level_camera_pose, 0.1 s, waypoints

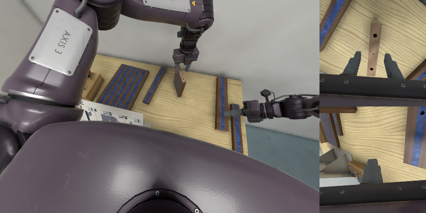R 327 484 191, -68 71 18, 68 71 -18, 0. L 121 446 435, 0 100 0, 98 0 20, 48. Base. Camera 631, 0 90 43, 100 0 0
R582621298432571518568571482000 L530612359500600500598500520048 B500500500

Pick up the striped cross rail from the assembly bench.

R582621298432572517569570482000 L530618359
